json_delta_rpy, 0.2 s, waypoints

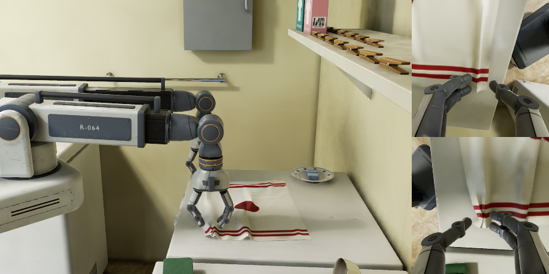R 384 -477 43, 0 0 -100, 79 -62 0, 30, tips 0 -24 145, 12 24 146, -12 23 147. L 586 -214 41, -1 0 -100, -79 61 1, 30, tips 0 24 146, 12 -23 147, -12 -23 147. Camera -296 -1256 575, 62 73 -28, 76 -65 -1

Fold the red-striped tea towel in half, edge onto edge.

{"right": {"position": {"x": 4.1, "y": -2.1, "z": -2.5}, "grip": 0.19, "thumb": {"thumb_x": 0.0, "thumb_y": 4.0, "thumb_z": 0.0}, "index": {"index_x": 0.0, "index_y": -4.0, "index_z": 0.0}, "middle": {"middle_x": 0.0, "middle_y": -4.0, "middle_z": 0.0}}, "left": {"position": {"x": 1.5, "y": -0.2, "z": -2.4}, "grip": 0.20, "thumb": {"thumb_x": 0.0, "thumb_y": -1.8, "thumb_z": 0.0}, "index": {"index_x": 0.0, "index_y": 2.0, "index_z": 0.0}, "middle": {"middle_x": 0.0, "middle_y": 1.0, "middle_z": 0.0}}}
